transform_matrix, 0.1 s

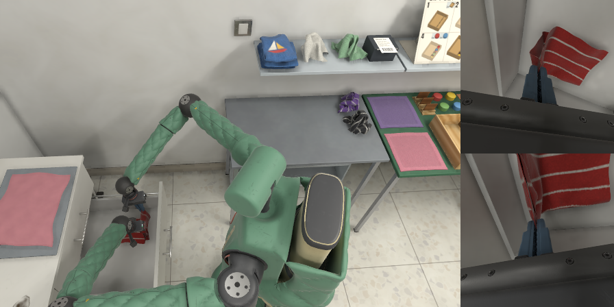R 678 -166 517, -24 1 -97, 92 34 -22, 3. L 638 -58 517, -9 -38 -92, 91 34 -23, 3. Base. Camera 57 553 2120, 13 -60 -79, -97 -26 3
right matrix: -0.326 0.915 -0.238 0.678 0.941 0.338 0.008 -0.166 0.088 -0.221 -0.971 0.517; gripper: 0.003
left matrix: -0.396 0.914 -0.088 0.638 0.862 0.337 -0.379 -0.058 -0.317 -0.225 -0.921 0.517; gripper: 0.003
base: 0.000 0.000 0.000

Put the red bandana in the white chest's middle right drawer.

right matrix: -0.333 0.909 -0.250 0.691 0.939 0.343 -0.005 -0.162 0.081 -0.237 -0.968 0.509; gripper: 0.005
left matrix: -0.403 0.910 -0.096 0.651 0.859 0.340 -0.382 -0.052 -0.315 -0.236 -0.919 0.510; gripper: 0.002
